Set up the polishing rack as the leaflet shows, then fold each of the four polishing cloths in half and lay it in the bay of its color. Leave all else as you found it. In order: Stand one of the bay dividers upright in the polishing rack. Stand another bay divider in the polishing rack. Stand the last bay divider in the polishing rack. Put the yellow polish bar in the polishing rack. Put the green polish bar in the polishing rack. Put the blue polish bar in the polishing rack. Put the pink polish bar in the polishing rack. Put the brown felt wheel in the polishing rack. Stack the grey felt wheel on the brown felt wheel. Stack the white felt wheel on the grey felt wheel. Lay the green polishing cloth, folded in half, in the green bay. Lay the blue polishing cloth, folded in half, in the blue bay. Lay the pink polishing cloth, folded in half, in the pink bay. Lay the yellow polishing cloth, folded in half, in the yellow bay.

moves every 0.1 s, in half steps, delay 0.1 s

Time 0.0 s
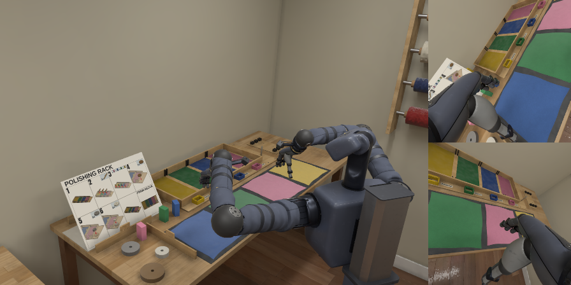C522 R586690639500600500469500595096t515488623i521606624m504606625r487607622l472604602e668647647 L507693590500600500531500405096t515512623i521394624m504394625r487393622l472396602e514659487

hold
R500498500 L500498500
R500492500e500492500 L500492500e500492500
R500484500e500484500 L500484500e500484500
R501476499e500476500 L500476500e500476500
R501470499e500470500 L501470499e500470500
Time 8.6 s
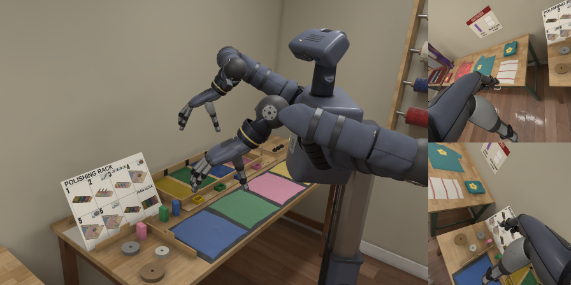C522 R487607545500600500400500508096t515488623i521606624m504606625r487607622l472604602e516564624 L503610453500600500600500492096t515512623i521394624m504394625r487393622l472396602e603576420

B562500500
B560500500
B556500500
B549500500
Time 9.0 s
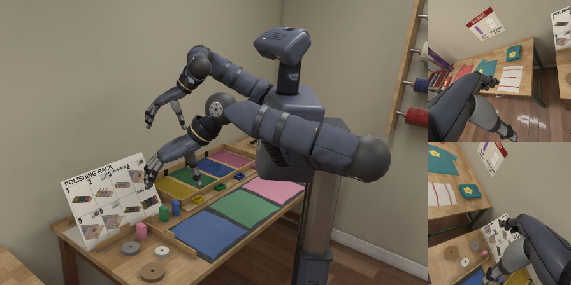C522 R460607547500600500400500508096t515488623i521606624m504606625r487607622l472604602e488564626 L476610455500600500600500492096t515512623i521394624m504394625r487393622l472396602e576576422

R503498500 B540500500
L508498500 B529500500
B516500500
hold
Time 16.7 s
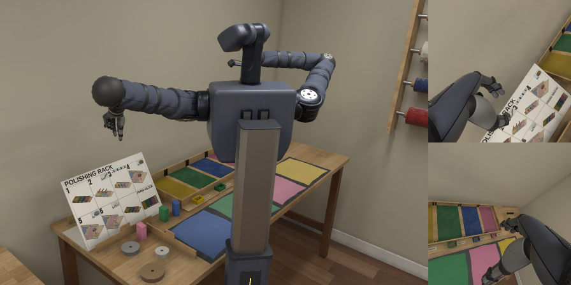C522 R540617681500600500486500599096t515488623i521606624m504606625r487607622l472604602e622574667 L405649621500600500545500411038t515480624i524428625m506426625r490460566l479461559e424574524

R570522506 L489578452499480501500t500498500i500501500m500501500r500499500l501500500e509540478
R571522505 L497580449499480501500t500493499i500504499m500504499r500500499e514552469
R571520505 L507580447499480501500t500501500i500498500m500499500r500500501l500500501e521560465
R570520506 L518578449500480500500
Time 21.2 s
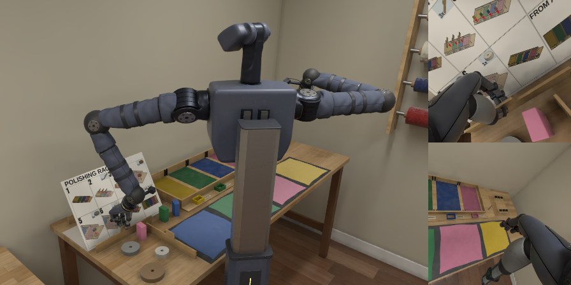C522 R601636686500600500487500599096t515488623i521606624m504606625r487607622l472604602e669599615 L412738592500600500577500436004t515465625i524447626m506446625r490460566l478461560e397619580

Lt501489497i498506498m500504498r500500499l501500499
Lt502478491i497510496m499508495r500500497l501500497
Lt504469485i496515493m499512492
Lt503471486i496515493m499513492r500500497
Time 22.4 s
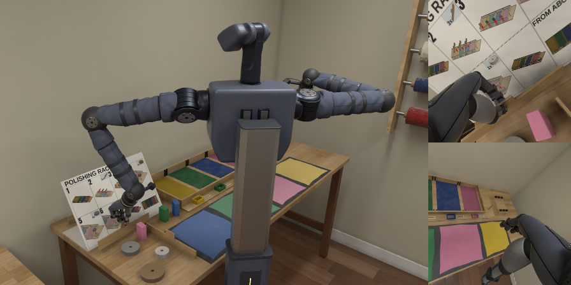C522 R601636686500600500487500599096t515488623i521606624m504606625r487607622l472604602e669599615 L412729592500600500577500436000t517462624i520447626m507449624r490459557l479460552e396611574

L519414512
Re500502500 L525420520e503436460
L540432530t501470486i495516492r499498499l500499499
L555446541
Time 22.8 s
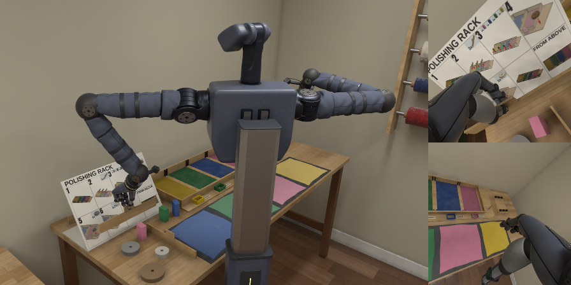C522 R601636686500600500487500599096t515488623i521606624m504606625r487607622l472604602e669599615 L419712596500600500577500436000t517463624i526449626m509448625r490458556l478459551e396598565

L560462553
L561476557i493512494m496515491
L563486562
L563492562
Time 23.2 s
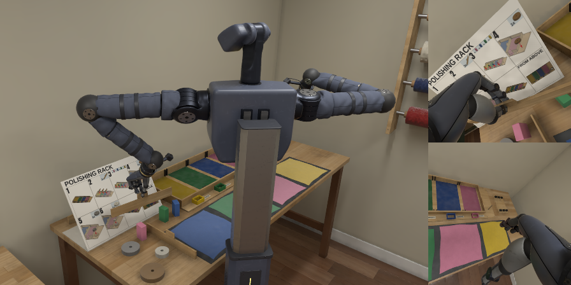C522 R601635686500600500487500599096t515488623i521606624m504606625r487607622l472604602e669599615 L431706607500600500577500436000t515463624i525449625m506447625r490457556l478458551e396602568

L561496560t505470486i496515493m500515492
L561498560
L559496560
L557494559500502500500
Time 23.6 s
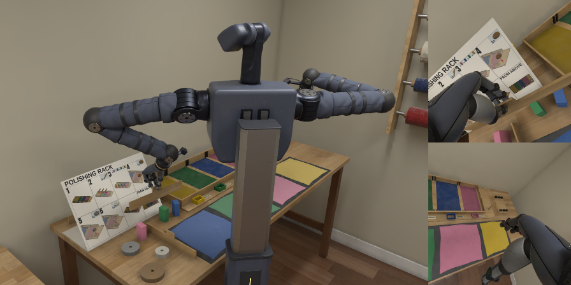C522 R601635686500600500487500599096t515488623i521606624m504606625r487607622l472604602e669599615 L446704622500600500577500436000t515463624i527450625m505447625r489457556l478458551e397620584

L559498560500504500500
L562500563500506500500e530554578
L558496558500518500500e528538568
L554492554500530500500e521522551
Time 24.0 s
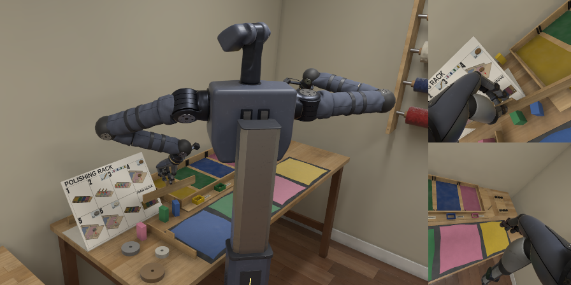C522 R601635686500600500487500599096t515488623i521606624m504606625r487607622l472604602e669599615 L457704634500600500574500433000t515463624i527450625m505447625r489457556l478458551e402630596

L548494551501532501500e518512543
L545498551503532500500
L543500551501534499500t505470486i492515493m500515491
L540498554500534500500
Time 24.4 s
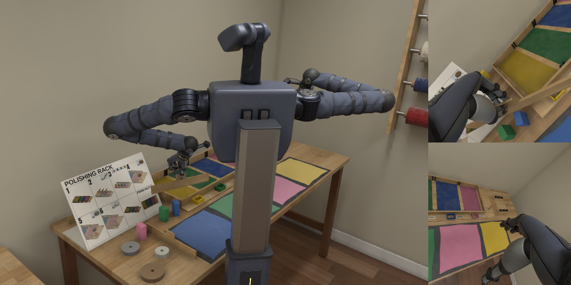C522 R601635686500600500486500599096t515488623i521606624m504606625r487607622l472604602e669599615 L468703646499600500555500417000t515463624i527450625m505447625r489457556l478458551e406633607

L536498556500534500500
L533498559500534500500
L532496563501534499500e509484535
L531496565501532499500i497518492m501512493
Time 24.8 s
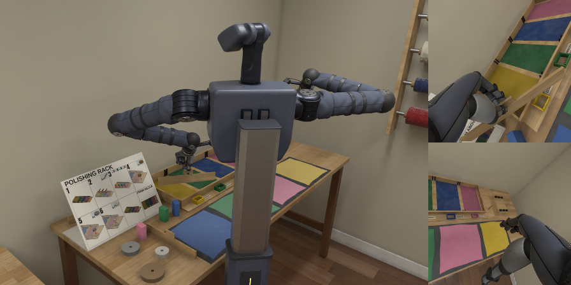C522 R601636686500600500487500599096t515488623i521606624m504606625r487607622l472604602e669599615 L476703659499600500531500405000t515463624i522447626m504449624r489457556l478458551e409633614

L525496562500532500500
L520496561500534500500
L516500563501534499500
L515502567501534499500e510478528
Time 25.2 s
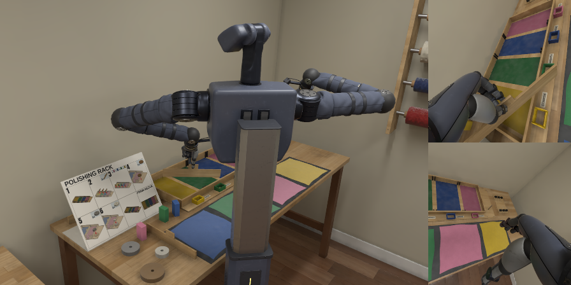C522 R601635686500600500487500599096t515488623i521606624m504606625r487607622l472604602e669599615 L481703673499600500506500400000t515463624i520446626m502450624r489457556l478458551e411629621

L511500569500534500500t504471486i499520491e512474532
L505498569500532500500e512476529
L501502568501532499500e511476526
L495504565501534499500t503471486
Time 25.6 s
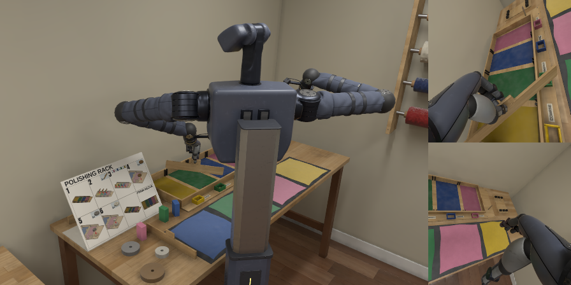C522 R601636686500600500487500599096t515488623i521606624m504606625r487607622l472604602e669599615 L483703689499600500480500402000t515463624i520446626m502450624r489457556l478458551e413624627

L484508563501534501500
L472514561501532501500
L465520554500534500500t502471486
L456526546500532500500
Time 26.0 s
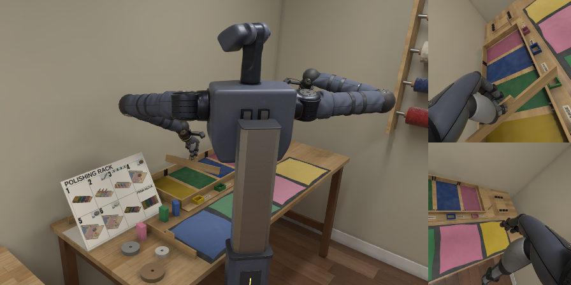C522 R601636686500600500487500599096t515488623i521606624m504606625r487607622l472604602e669599615 L479706703499600501456500410000t515462624i520446626m502450624r489457556l478458551e416618634

L453540541501518499500e526482531
L457552536501506499500e524520519
L470554522t501471486i498520491e516540506
L485544508e508542497
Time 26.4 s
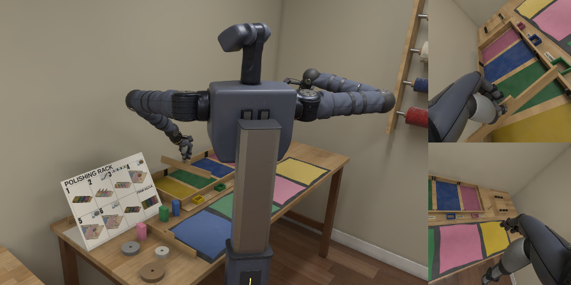C522 R601636686500600500487500599096t515488623i521606624m504606625r487607622l472604602e669599615 L470715711499600501445501416000t515462624i521447626m502450624r489457556l478458551e422615641

L493526499
Lt501470486i495517492m503513492
hold
hold
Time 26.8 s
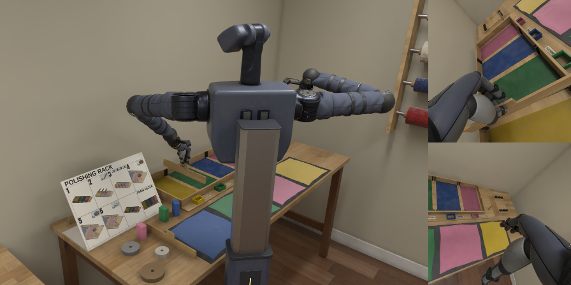C522 R601635686500600500487500599096t515488623i521606624m504606625r487607622l472604602e669600615 L468720712499600501445501416000t514463624i523450625m505448625r489457556l478458551e423620640

L501504501501502499500i496515493m500512493
L500508503500504497500
L499514504498506493500
L497516503500508492500t503470486i497516492m504514492
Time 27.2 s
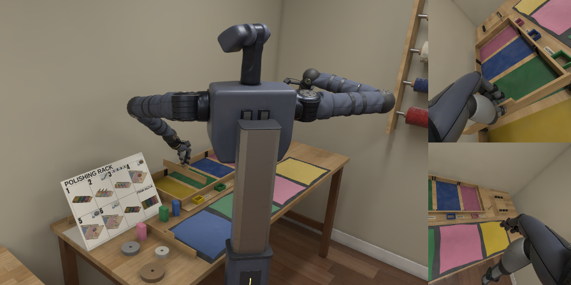C522 R601636686500600500487500599096t515488623i521606624m504606625r487607622l472604602e669600615 L469721712501600501443502418000t513463624i522449626m501448624r489457556l478458551e423622640

L496514502500506492500
L497508503500504494500
L499504501500504497500
Lm501513493
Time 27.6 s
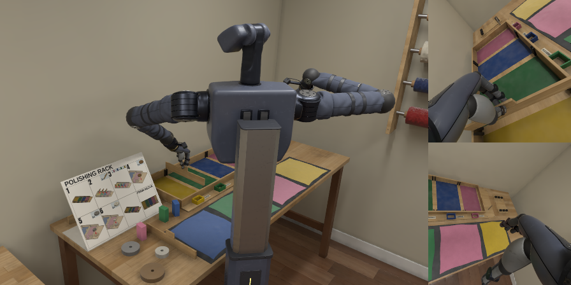C522 R601635686500600500487500599096t515488623i521606624m504606625r487607622l472604602e669600615 L468724713507600500440504420000t513463624i523450625m504448625r489457556l478458551e423631635

hold
hold
L500500497t504470486m498512493
L500500497500498500500
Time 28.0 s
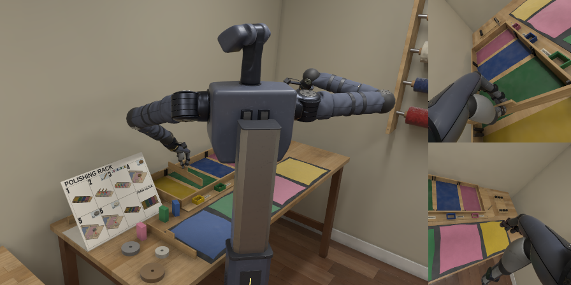C522 R601636686500600500487500599096t515488623i521606624m504606625r487607622l472604602e669600615 L468724713507600500440504420000t512463624i523450625m507447625r489457556l478458551e423632635

L500500497501496501500
L500500497503496500500t506470486m501515491
L500500497501496499500
L500500497500496500500
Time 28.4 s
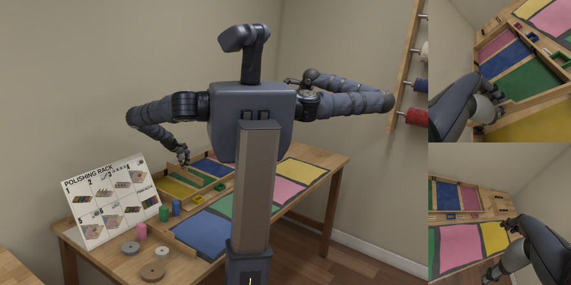C522 R601636686500600500487500599096t515488623i521606624m504606625r487607622l472604602e669600615 L468724712507600501442505419000t512463624i523450625m506447625r489457556l478458551e422631635

L499500499m498513493
L499500499501498501500
hold
hold
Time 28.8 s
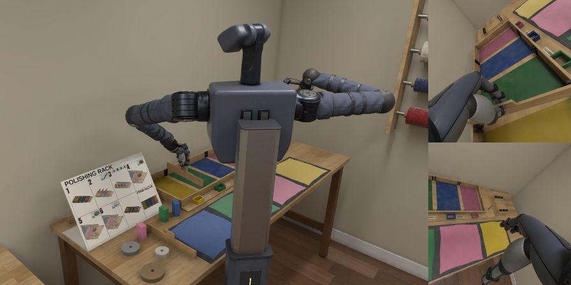C522 R601636686500600500487500599096t515488623i521606624m504606625r487607622l472604602e669600615 L468724712506600502443505418000t512463624i523450625m507447625r489457556l478458551e422630635

Lt507470486
hold
Lt505477490i497511495m498511494
L500500500500502500500t501492498i499504499m499504499
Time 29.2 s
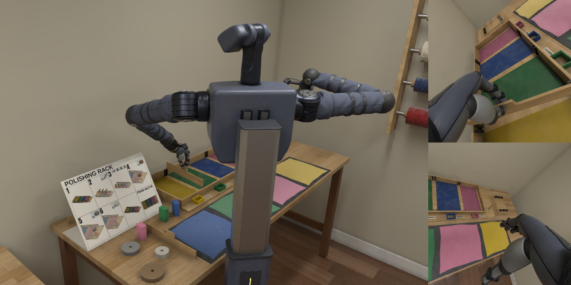C522 R601636686500600500487500599096t515488623i521606624m504606625r487607622l472604602e669600615 L468724712506600502443505418000t513463624i523450625m507447625r489457556l478458551e422630635

Lt500501500i500499500m500499500
L500498497499504499500t500502500i501499500m501498500
L500496497499508499500
L498498496500508500500
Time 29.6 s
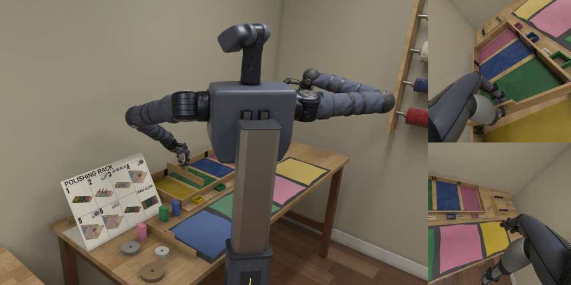C522 R601636686500600500487500599096t515488623i521606624m504606625r487607622l472604602e669600615 L468724712507600501440505420005t512466624i523448626m507445626r489457556l478458551e422632634

L499498499500506500500
L499500499500506500500t500498500i500499500m500499500r500501501l500500501
Lt501497500i500497500r500502504l500502504
Lt502497500m499499500r500501503l500501503
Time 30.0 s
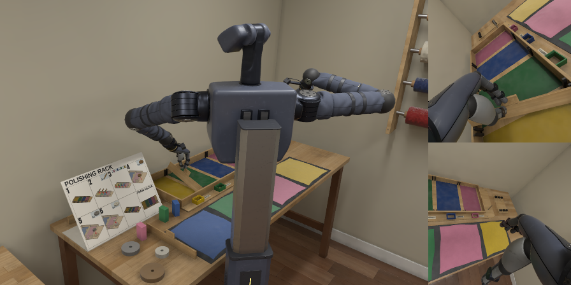C522 R601636686500600500487500599096t515488623i521606624m504606625r487607622l472604602e669600615 L468724711507600501437505422004t513464624i523447625m507444625r490458557l478458552e422633633

L500498500r500502506l501501504
Lr500500504
Li500499500r500500504l501502504
Lr500499503
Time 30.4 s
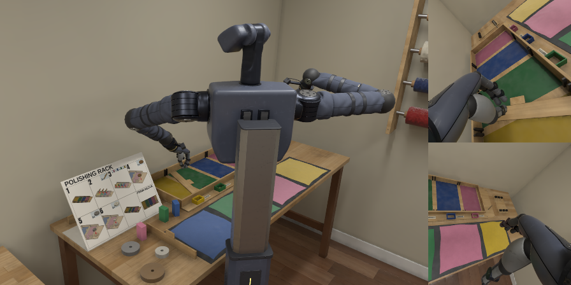C522 R601636686500600500487500599096t515488623i521606624m504606625r487607622l472604602e669600615 L468724711507600501437505422003t514462624i523445625m506444625r490459563l478460556e422633633

Lr500500502l501501503
Lr500500502e502512491
Lr500501501e502522486
Lr500501501l500500501e501526484
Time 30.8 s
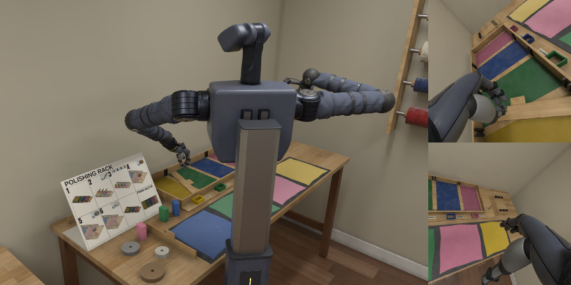C522 R601635686500600500486500599096t515488623i521606624m504606625r487607622l472604602e669599615 L468724712507600501437505422003t514462624i523444625m506444625r490459565l479461559e422634632

L500500497499498501500t501507501i500492500m500493500e498518487
L501494499500490500500t501516501i500484500m500484500
L501490501500482500500t501523500i500477500m500477500
L500490500499472501500t500527500i500474500m500474500e490480502
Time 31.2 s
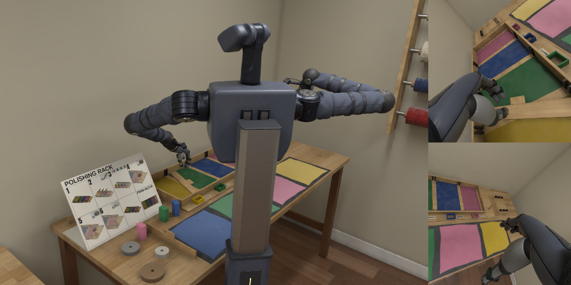C522 R601636686500600500487500599096t515488623i521606624m504606625r487607622l472604602e669599615 L468723711506600501441505419023t515472625i523434625m506434625r490460566l479461560e421637630

L501488499497466500500t500526500i500475500m500475500e490496491
L503486497499464499500t500518500e490512481
L501486499500464500500
L501486501500464500500
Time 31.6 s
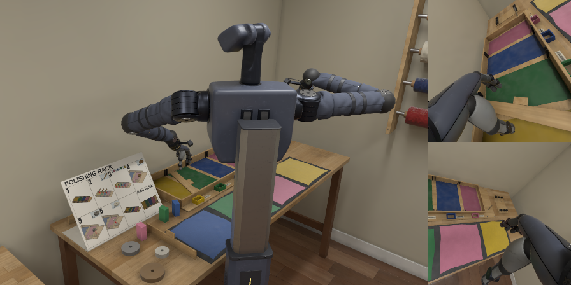C522 R601636686500600500487500599096t515488623i521606624m504606625r487607622l472604602e669599615 L468720711506600502466504406081t515501625i523405626m506405626r490460566l479461560e419637627

L500486503500462500500
L500486500499462501500
L501486499499464501500
L503486500500464500500
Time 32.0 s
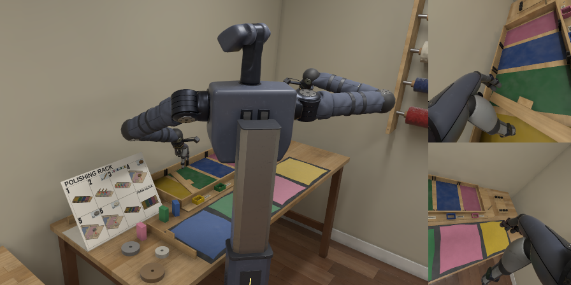C522 R601636686500600500487500599096t515488623i521606624m504606625r487607622l472604602e669599615 L468717711505600502491503400082t515502625i523405626m506405625r490460566l479461560e419641624

L504486501499464499500
L503486500497464500500
L501486499499464501500
L503486500499464501500e516508509
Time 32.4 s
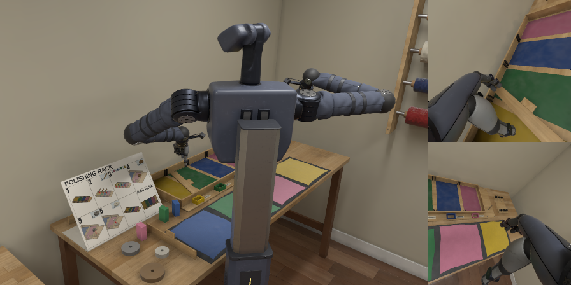C522 R601636686500600500487500599096t515488623i521606624m504606625r487607622l472604602e669599615 L469714711504600503522502403082t515502625i523405626m506405625r490460566l479461560e423647623

L503484500499464501500e518506513
L503484500499464501500e519508515
L503486500497464500500
L501484501500466500500
